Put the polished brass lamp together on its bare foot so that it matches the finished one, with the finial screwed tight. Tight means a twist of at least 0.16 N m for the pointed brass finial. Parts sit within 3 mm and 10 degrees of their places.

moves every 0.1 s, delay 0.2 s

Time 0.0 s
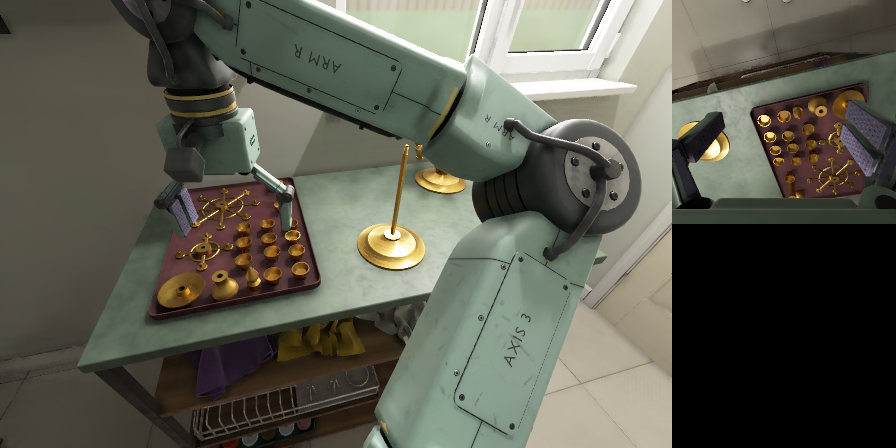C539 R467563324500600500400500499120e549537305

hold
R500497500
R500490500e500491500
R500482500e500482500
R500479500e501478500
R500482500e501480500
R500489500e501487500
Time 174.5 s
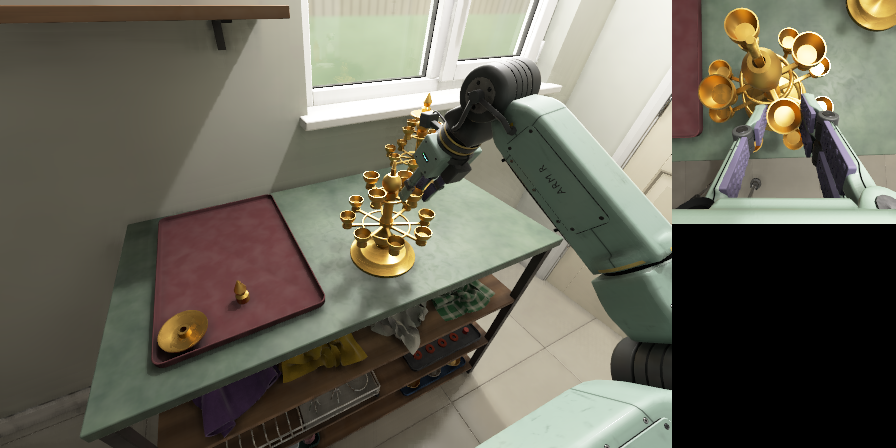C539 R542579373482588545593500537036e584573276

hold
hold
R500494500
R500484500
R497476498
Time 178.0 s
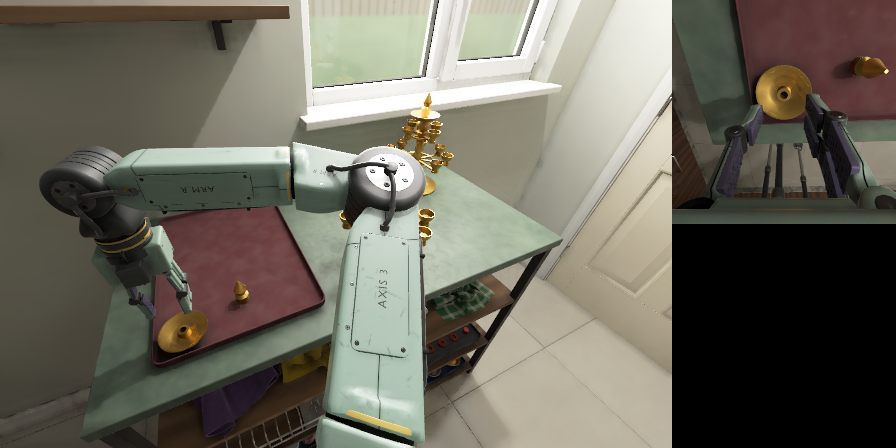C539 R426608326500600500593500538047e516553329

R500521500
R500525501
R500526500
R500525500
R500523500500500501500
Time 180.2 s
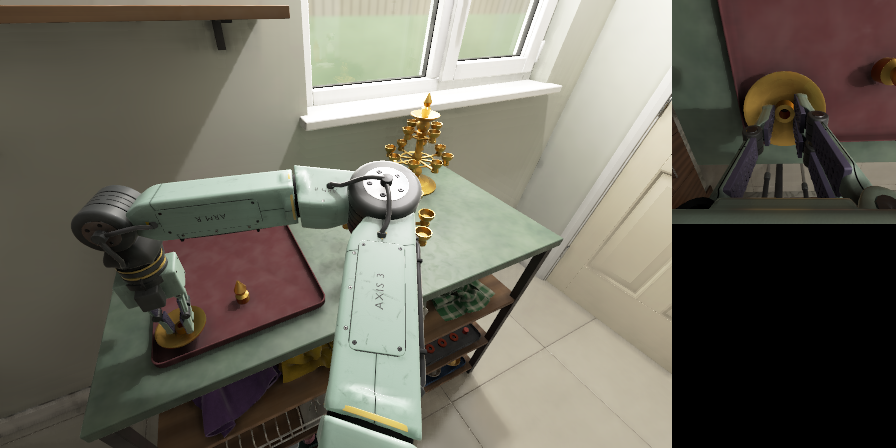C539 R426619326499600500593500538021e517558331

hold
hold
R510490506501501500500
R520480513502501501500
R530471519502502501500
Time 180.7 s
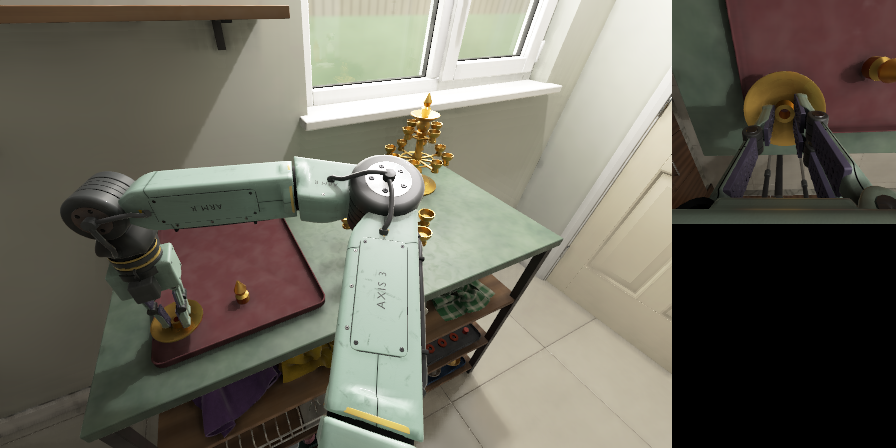C539 R426616326500600500593500538021e517557330

R535466523503503501500e534493487
R537464525503503501500e534493485
R538465525503503501500
R538465524503504500500
R538466524503504500500
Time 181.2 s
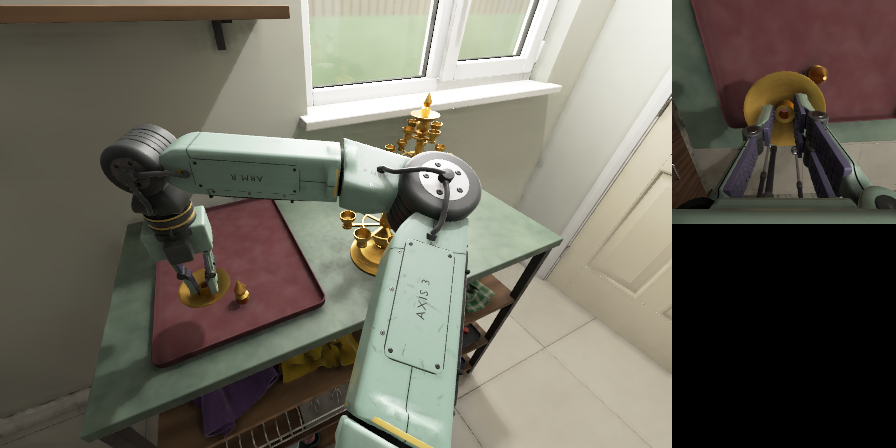C539 R442601336497600505594501534021e533553324

R539466525503503500500
R540466526503503501500
R540467526503504500500
R541468526502504500500
R541470525502504500500
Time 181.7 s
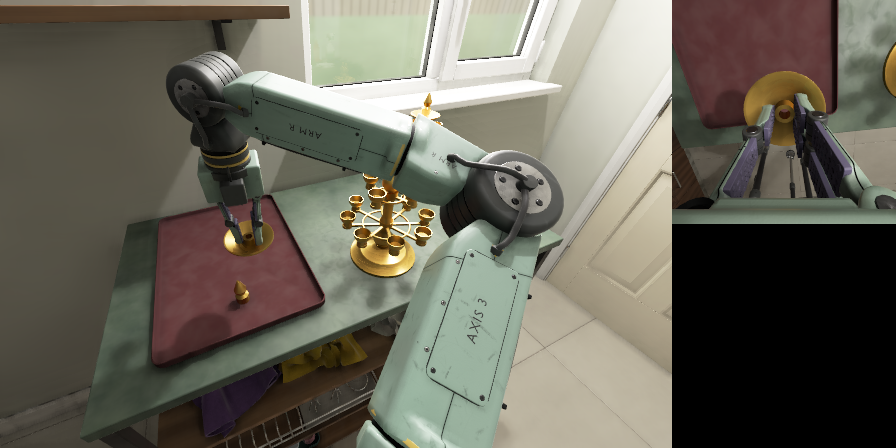C539 R463583349496599510596501529021e547548314

R542472525502504500500
R545473526501504499500e509497491
R545475526500504499500
R546478527499505499500
R547481526498505499500
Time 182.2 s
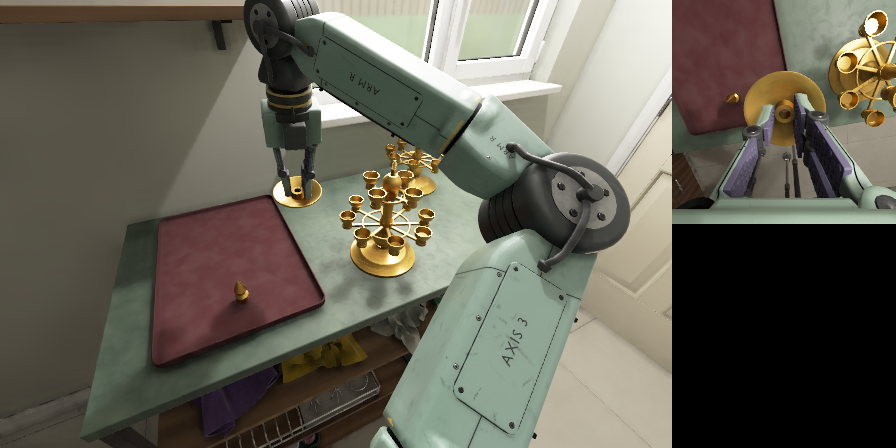C539 R488566364497599513598501521021e554546307

R549485525497505499500
R551488525497506499500
R551494523495506499500e494491498
R550498521494506498500e490486498
R543501518495505498500e488486499
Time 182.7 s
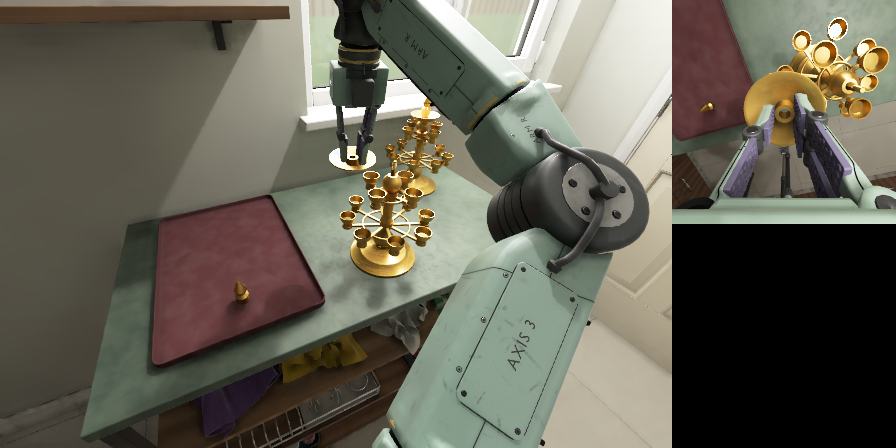C539 R512558376498600509599501512021e554543305

R532503513496504499500e490490501
R517502507498502499500e494495501
Re498497500
hold
hold
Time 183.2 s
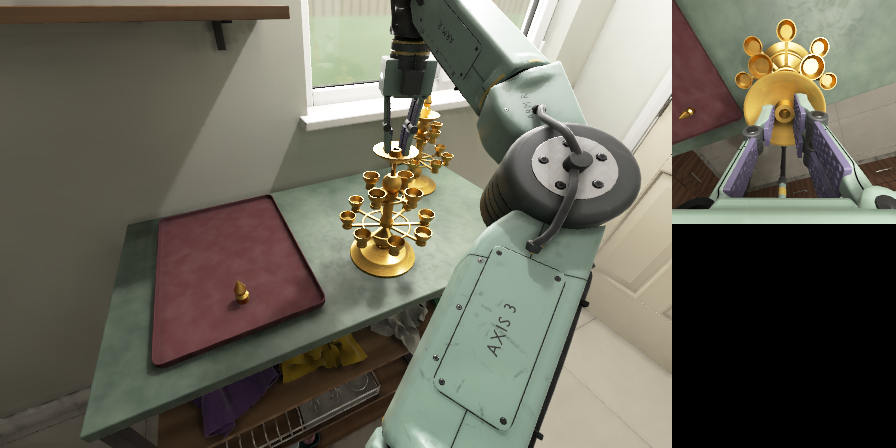C539 R531558384499600500600501504021e549538306

hold
hold
R500503500
R500507501
R500510501
R500512500
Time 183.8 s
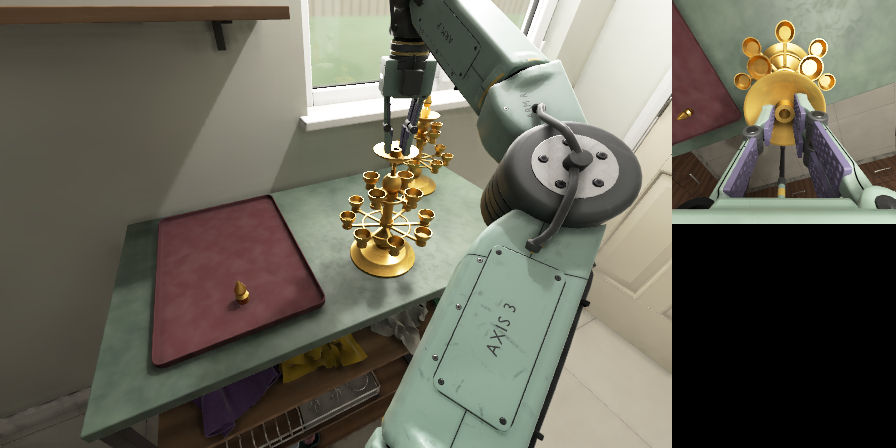C539 R531558384500600500600500505021e550538306

R500513499
R500513500
R500512500
R500512500
R499508500
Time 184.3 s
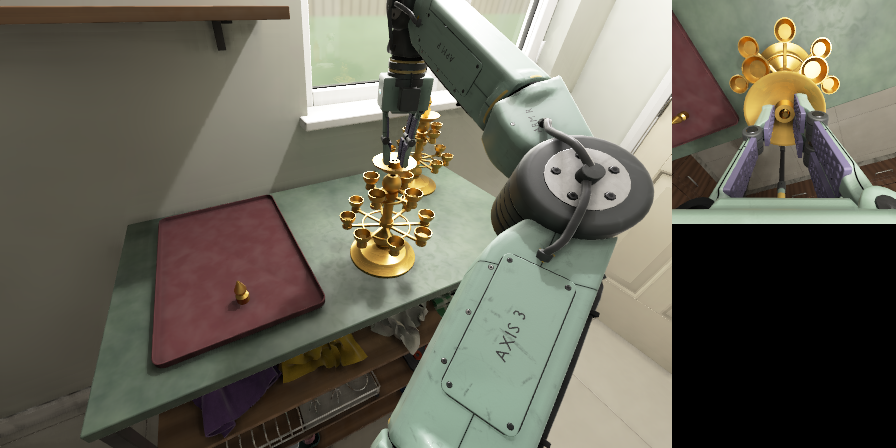C539 R531565384500600500600500505021e553541305

hold
hold
R500501500500500500517
hold
hold
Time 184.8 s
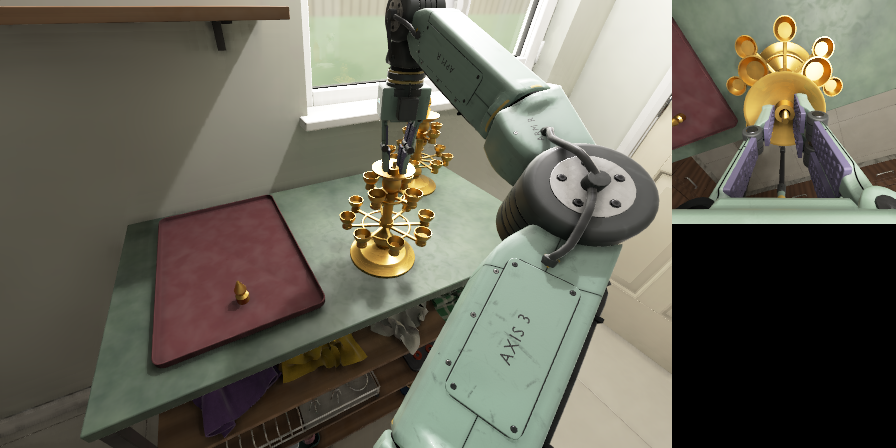C539 R531568384500600500600500504021e555542304

hold
hold
hold
R500494500
R499482500
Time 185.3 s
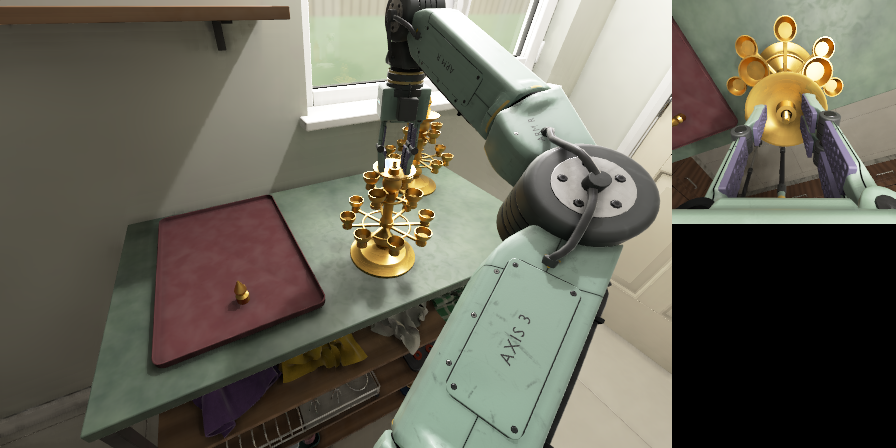C539 R531568384500600500600500504038e555542304

R495475498502496500500
R488476495504491500500
R483483491505486501500
R479487490505483501500
R474492489505482501500
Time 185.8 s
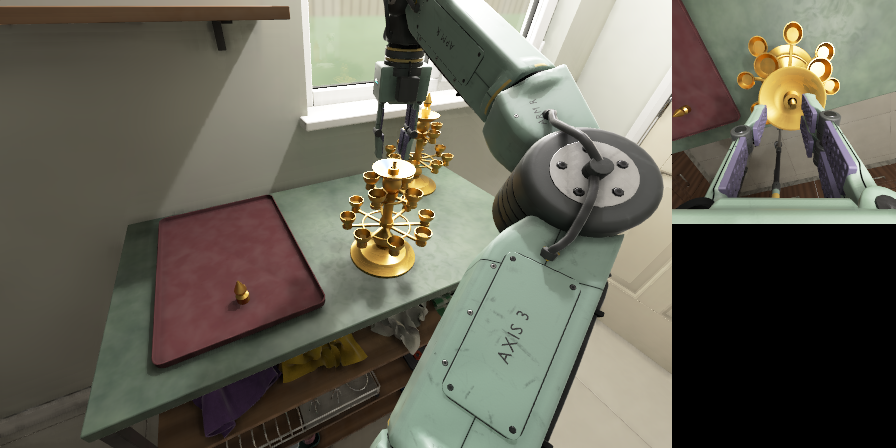C539 R528559383499600504599500513038e552539304

R471497488505482502500
R470502487504481502500
R469507486502481502500
R466512486501481502500
R465516486500481501500
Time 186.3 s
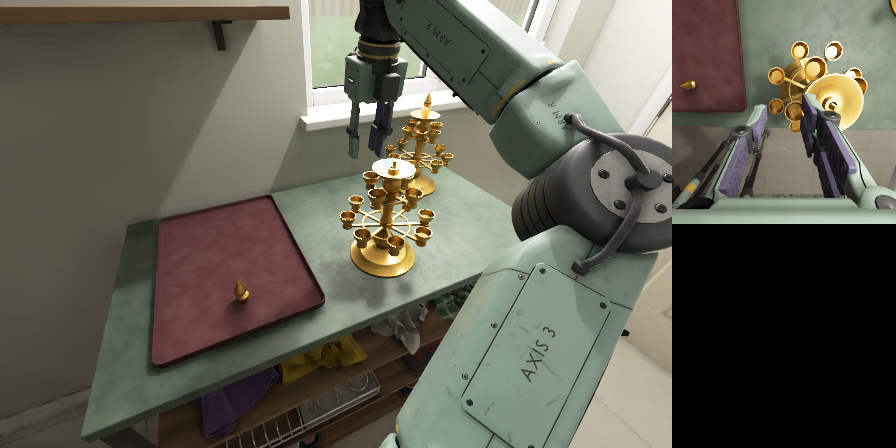C539 R513557376495599512589499546038e556538300

R465519485500481500500
R464522484499481500500
R463526483499481500500
R463529483498482500500
R463531483498482499500
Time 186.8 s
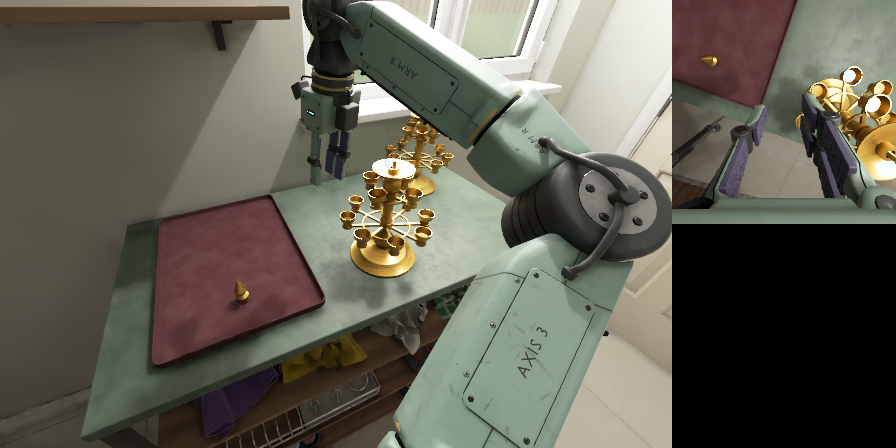C539 R492569367490599509565500576038e557545304

R464533483498481498500
R463534483499481498500
R462536482499481497500
R463537482499482497500
R464538483498482497500
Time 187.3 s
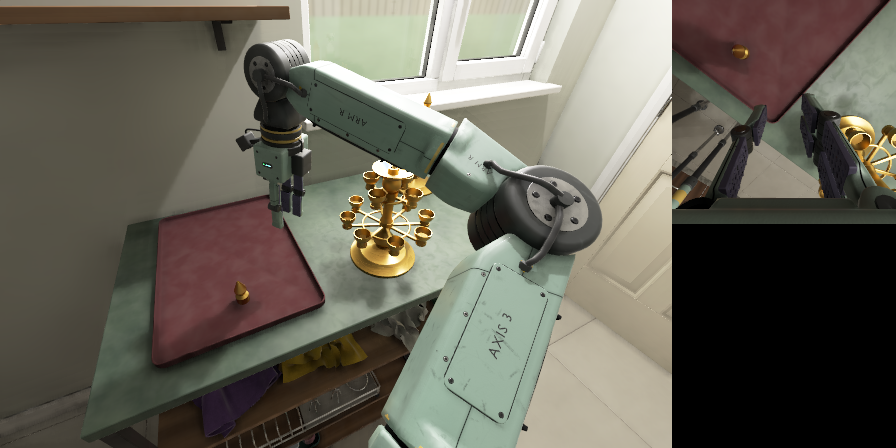C539 R474585359492600504538500592038e553551311

R464539483499482497500
R464538483500482497500
R469533485500484497500
R476526488500488498500
R485517492500492499500
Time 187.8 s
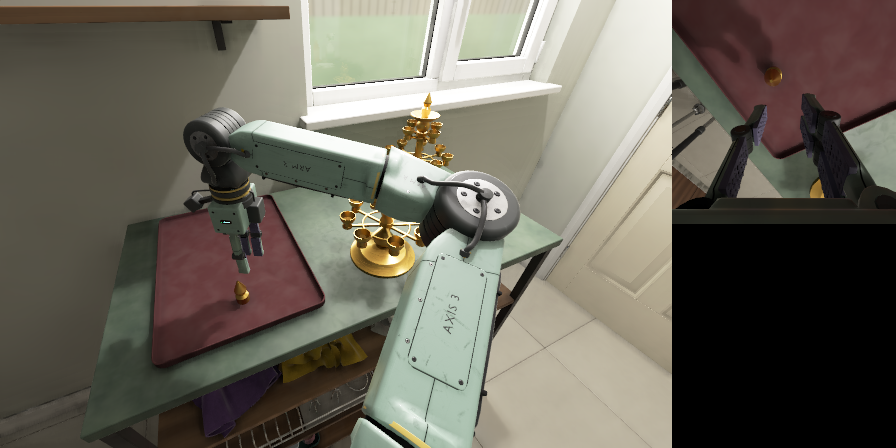C539 R455605350498600500505500600038e542558322

hold
R499501500
hold
hold
R499505500
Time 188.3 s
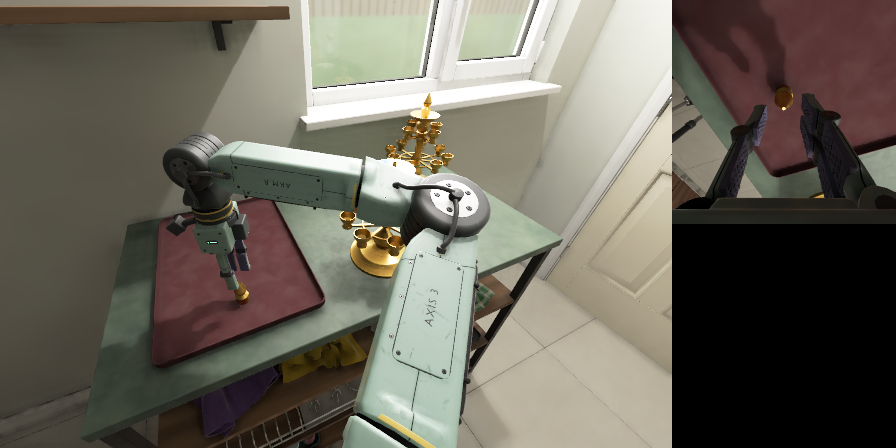C539 R449611347500600500496500600038e536561325

R499512500
R499517500
R500520500
R500521500
R501522500
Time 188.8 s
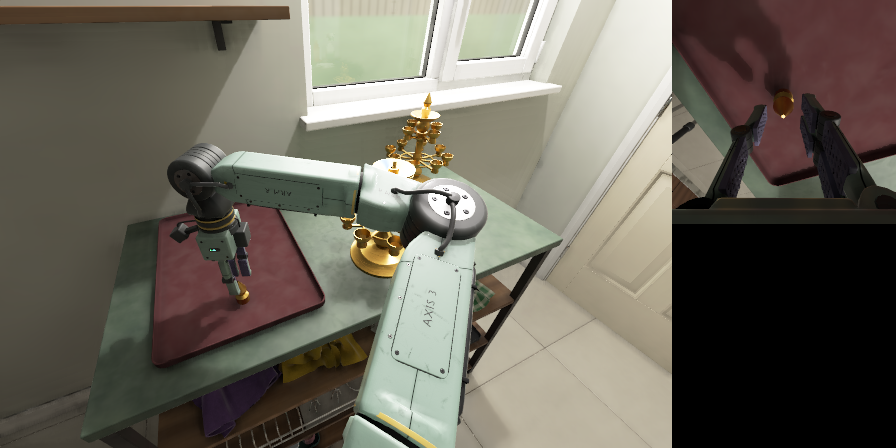C539 R449616347500600500496500600038e536563326

R500521500
R500519500
R500512500
R500505500
hold
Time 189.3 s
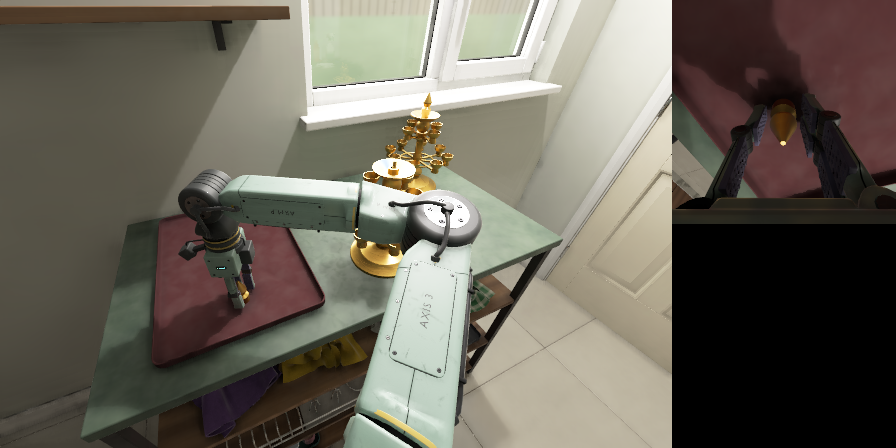C539 R449627347500600500496500600038e537568327

hold
R500499500500500500479
hold
hold
hold
hold
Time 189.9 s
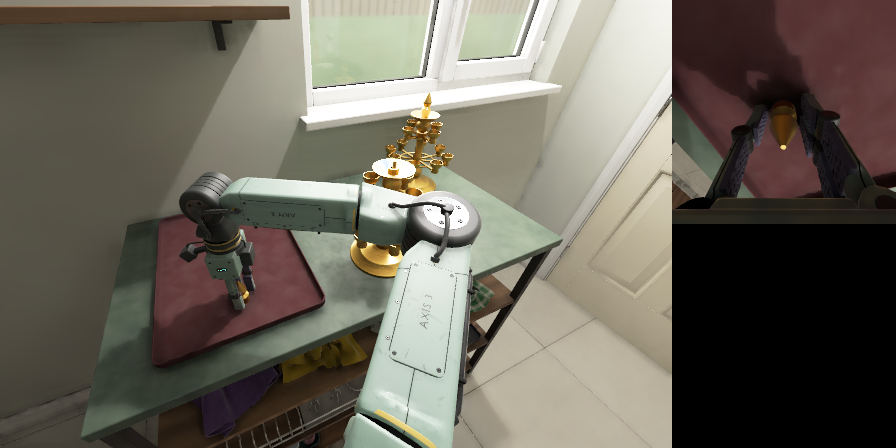C539 R449628347500600500496500600032e537569327

hold
R500499500
R500491500
R500482500
R500479500
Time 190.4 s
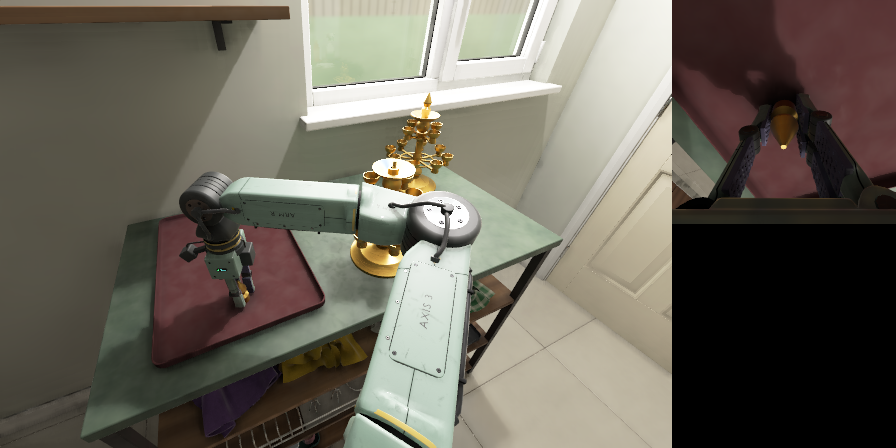C539 R449628347500600500496500600026e537569327

R500481500
R500488500
hold
hold
hold
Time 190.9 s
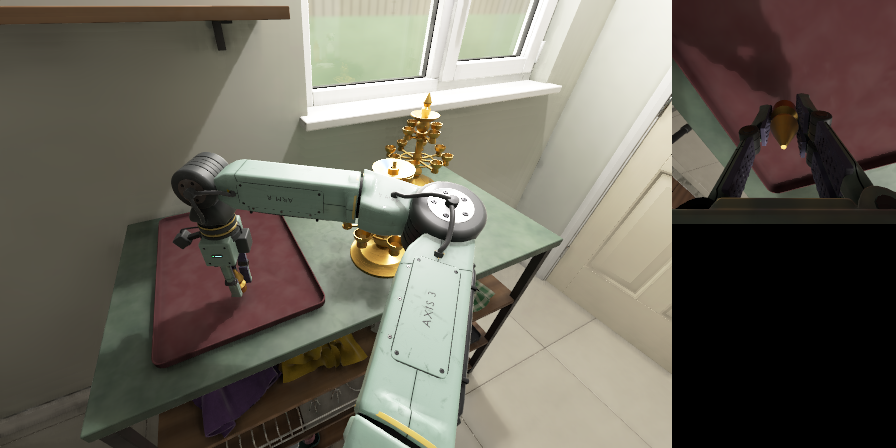C539 R449619347500600500496500600026e537564326

R509490504500496498500
R519479509500490497500
R528469513500485496500e514492491
R533465514501483496500
R536462516501482495500
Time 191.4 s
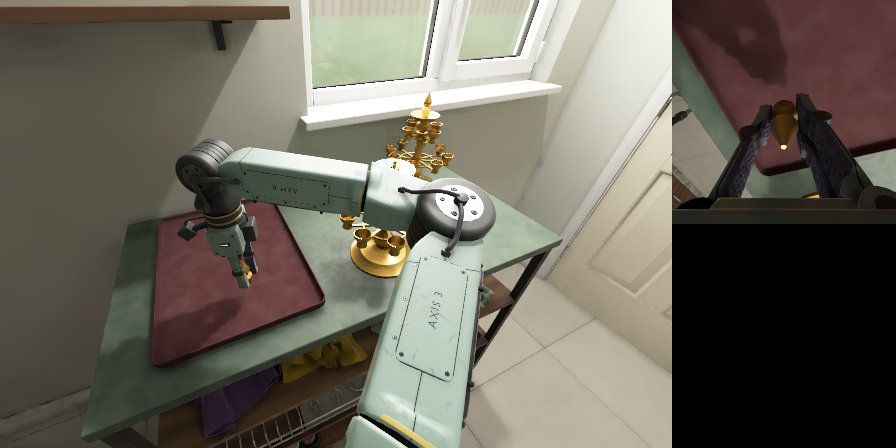C539 R454613350502600500486500599026e538562325

R536462516501481495500
R536462516501481495500e513474482
R535463516502481496500e513473480
R535463516502481496500e512481483
R536464516502480497500
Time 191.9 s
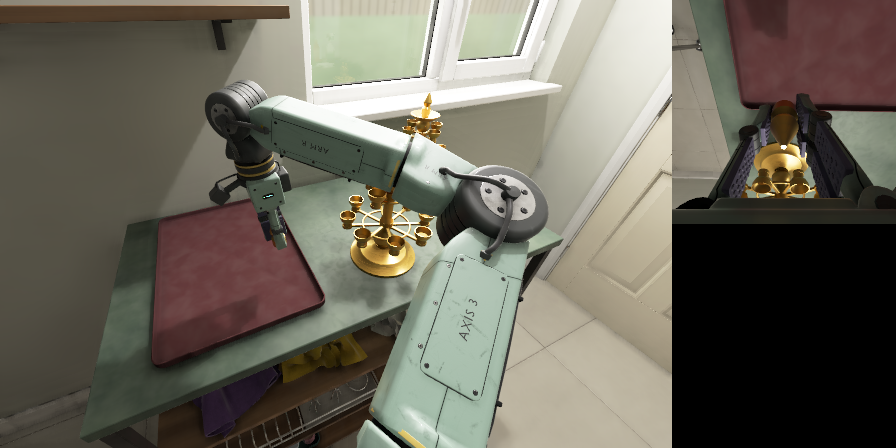C539 R473593358509599504454500589026e546554318

R536465517502481497500
R536467516502481497500
R535469516501481498500
R535470516501481499500
R536471516500480499500e508486484
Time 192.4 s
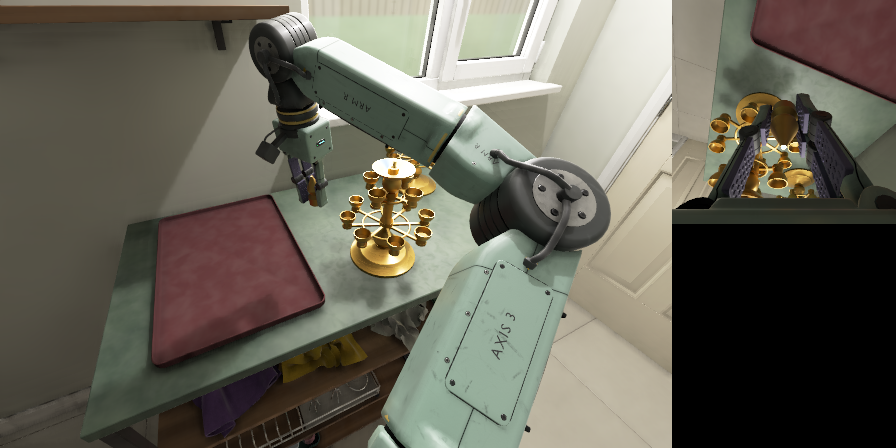C539 R492574366510599512425500567026e552548310

R536474516500480499500e506485485
R534477516499481500500
R534482516498481501500
R534487515496481501500
R533492515495481501500e495494500
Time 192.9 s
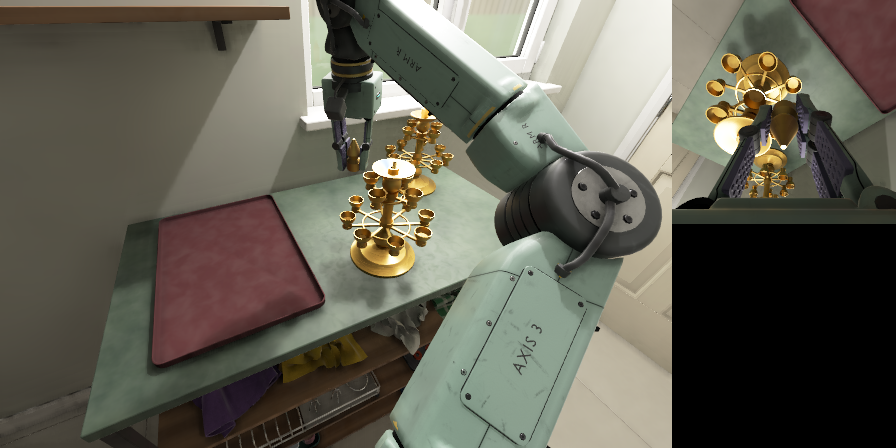C539 R511560375505599513407500536026e556544304

R531499514493482500500e492490499
R529503513493483500500e490489501
R523506511494485500500e490492502
R517506508496489500500e492495502
R508503504e496497501
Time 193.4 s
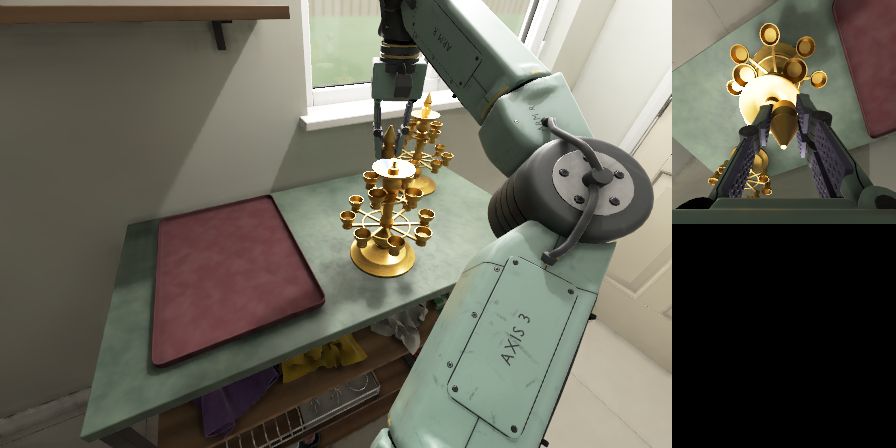C539 R528559382500600502400500503026e553541305

R502501501
R500500500
hold
R500500500
R500502501499499500500
R500503501
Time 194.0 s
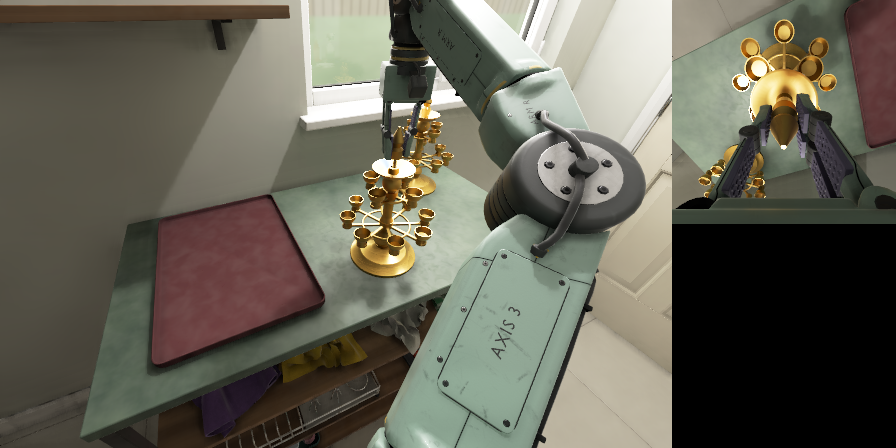C539 R532560384500600500400500497026e551539305

R500506501
R500508500
R500509500
R500511500
hold
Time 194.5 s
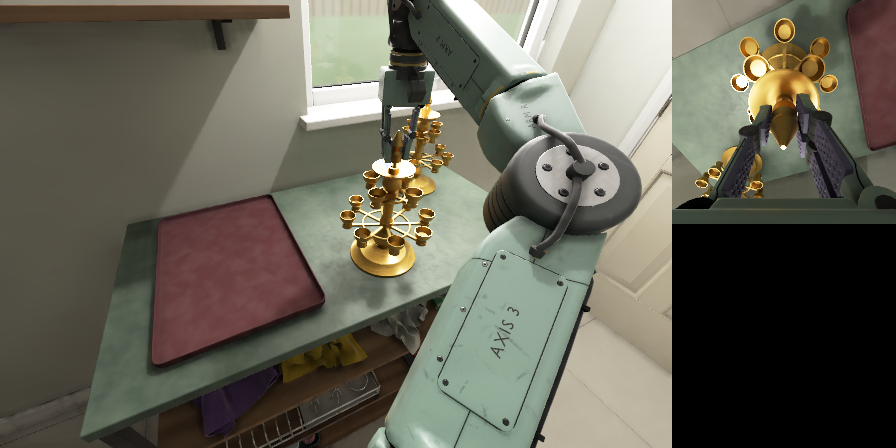C539 R532562384500600500400500496026e551540306

hold
hold
hold
R499500501501523500500
R499500501501545500500
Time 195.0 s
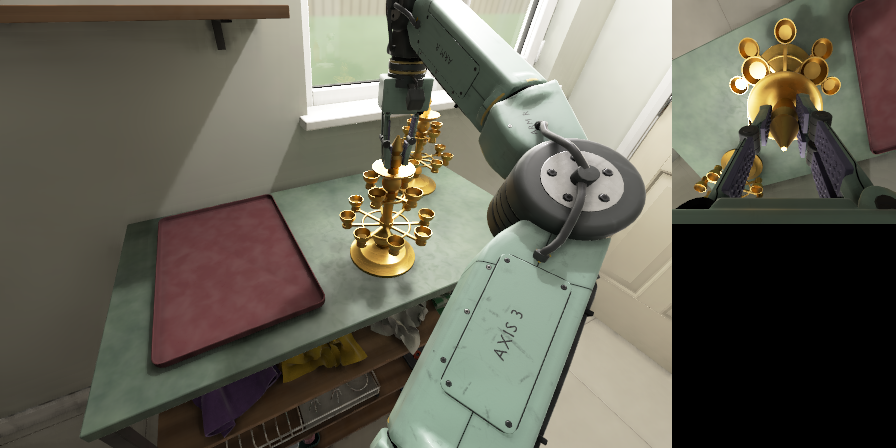C539 R532565384501600499400501496026e553542306

R499500501501554500500
R500500501501557500500
R500500501501557500500
R500500501501556499500e497489494
R500500501501555499500
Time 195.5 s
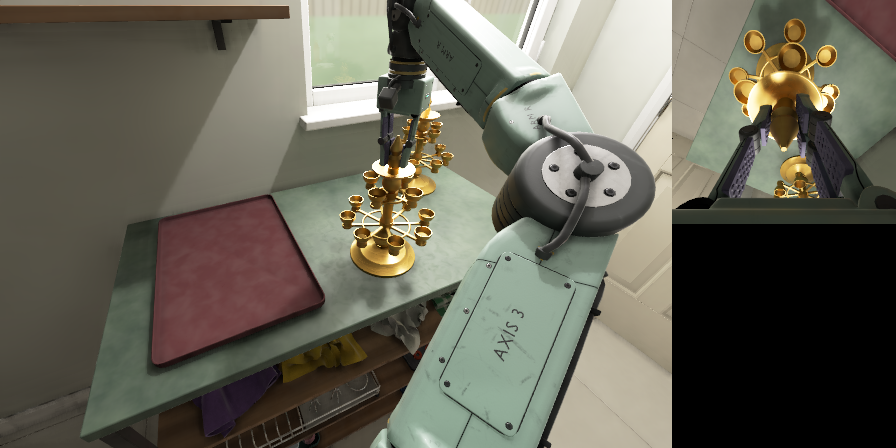C539 R532565384500600499422501563026e552540304

R500500501501557499500
R500500501501556499500e500499499
R500500501501555499500
R500500501501556499500e500500500
R500500501501556499500e501501500
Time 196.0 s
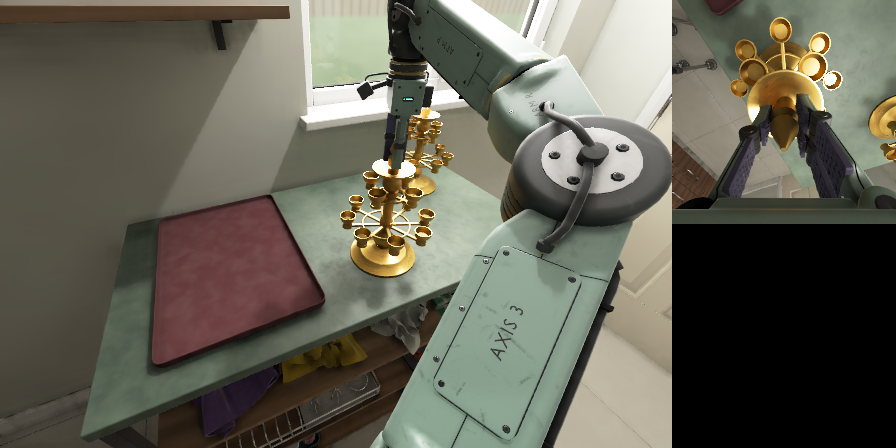C539 R532565384500600499515501599026e551536302

R500500501501556499500
R500500501501556499500e501500500
R500500501501556499500
R500500501500555499500e498497499
R500500500500555498500e500501501
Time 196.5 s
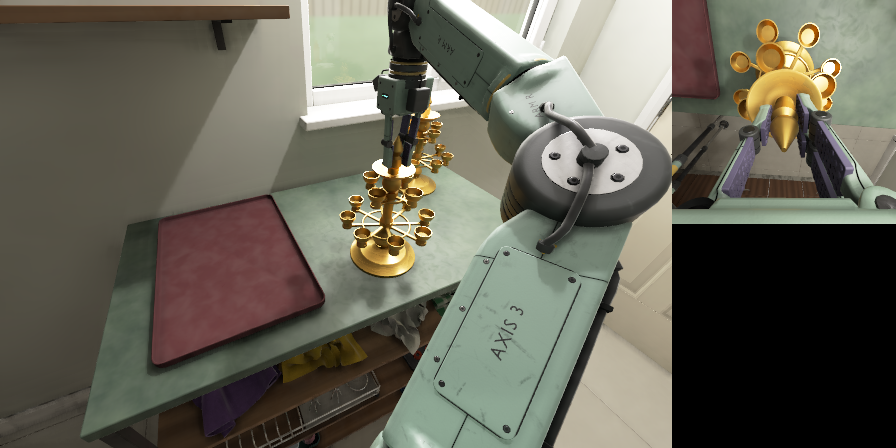C539 R532565384499600499592501538026e551536302

R500500500500556498500
R500500500500556499500e499499500
R500500500500555499500e499500501
R500500500500556498500
R500500500500556499500e499500501
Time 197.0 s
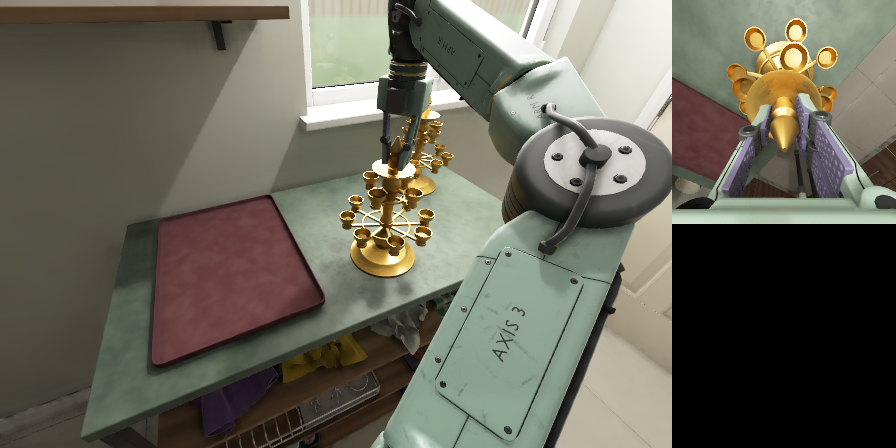C539 R532565384499600500581500441026e552536302

R500500500500556499500
R500500500499556500500e498500501
R500500500500555500500e501503503
R499500500500555500500
R499500500500556500500
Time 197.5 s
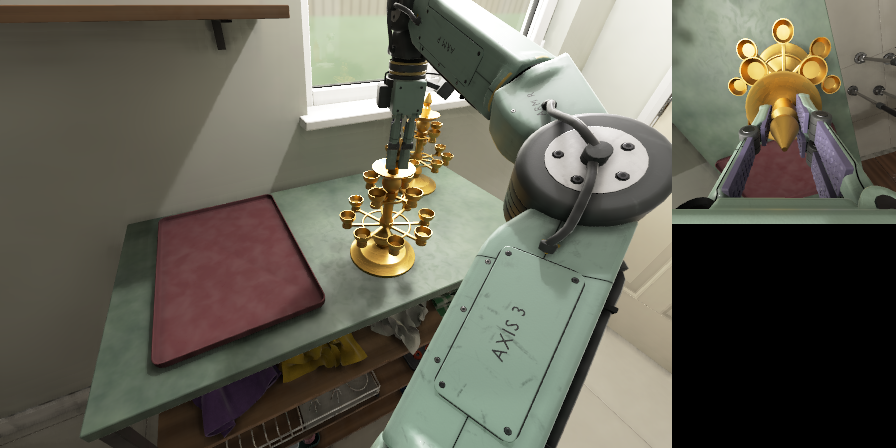C539 R532565384500600500491500400026e551535302

R499500500500552500500e497496499
R499500501500533500500
hold
hold
hold
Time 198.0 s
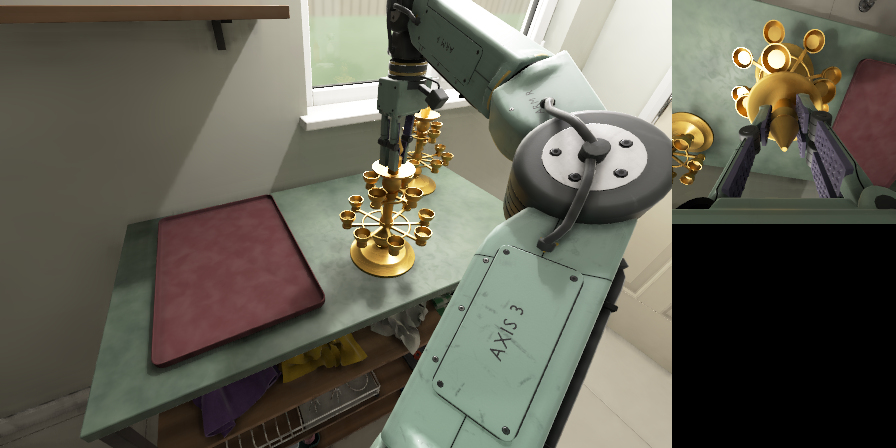C539 R532565384501600499417500444026e551534302

R499500501500500500515
R499500501500500500510
hold
hold
hold
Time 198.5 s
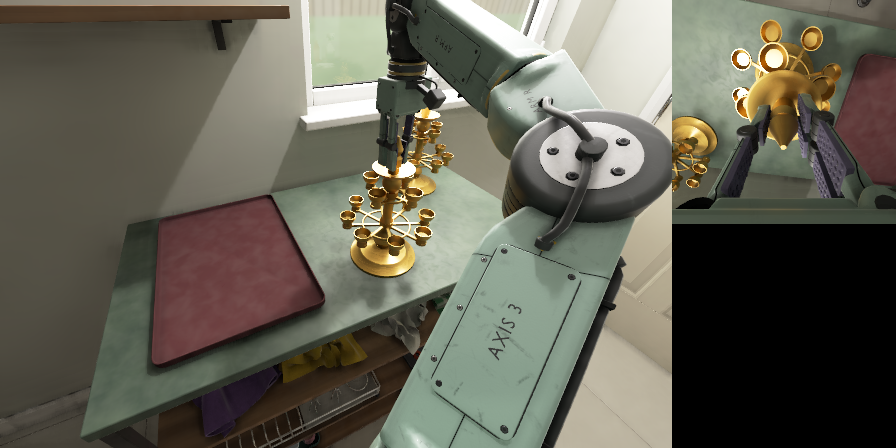C539 R531565384501600499416500446033e550534302

hold
R500500500500488501500
R500500500500468501500
R501500500500453500500
R500500500500448500500
R500500500500447500500
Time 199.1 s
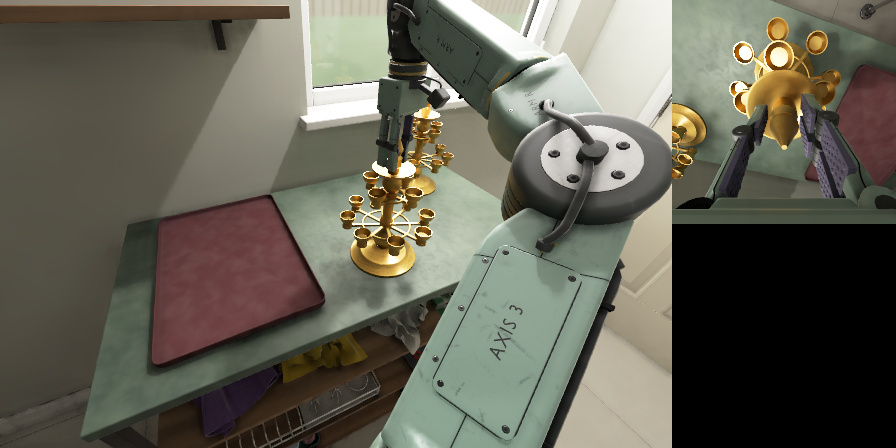C539 R532565384500600500429500429036e551535302

R500500500500448500500
R500500500499447500500
R500500500499449500500
R500500500500448500500
R500500500500448500500
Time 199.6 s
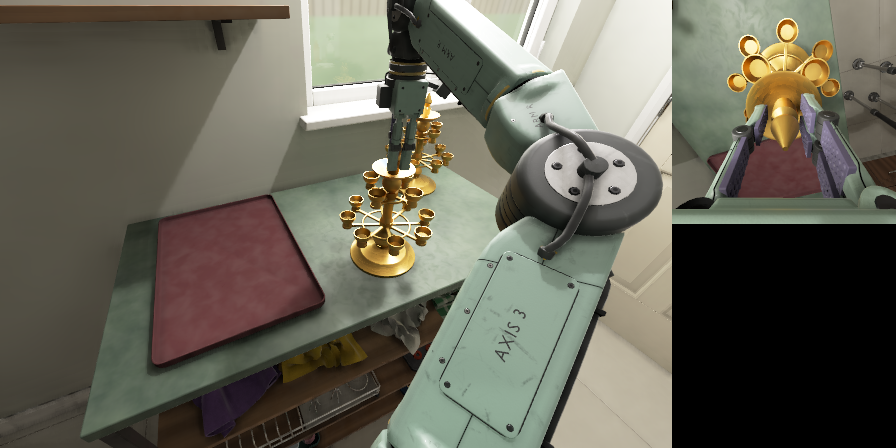C539 R532565384500600500519500402036e552539304

R500500500500448500500
R500500500499447500500
R500500500499448500500
R500500500500448501500
R500500500500448501500
